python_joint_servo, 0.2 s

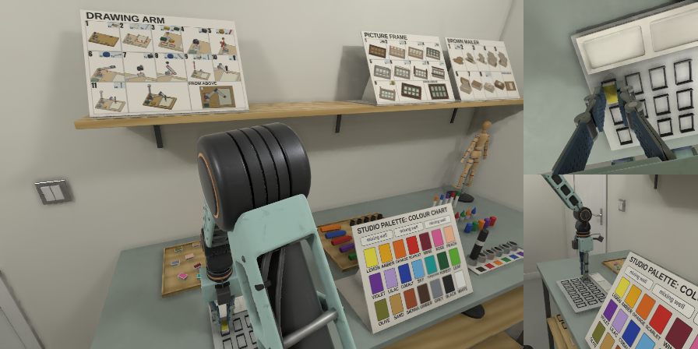R joints -16 26 -9 117 7 37 2, 453 63 43, 1 1 -100, 0 -100 -1, 18. Torso joints 344. Base. Camera 8 105 667, 87 -30 -39, -33 -95 0
arm.servo_j([-0.284, 0.448, -0.165, 2.043, 0.128, 0.654, 0.032])
arm.gripper.move(0.018)
torso.move(0.344)
base.move(0.000, 0.000, 0.000)

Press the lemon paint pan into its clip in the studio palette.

arm.servo_j([-0.283, 0.454, -0.163, 2.045, 0.129, 0.646, 0.030])
arm.gripper.move(0.008)
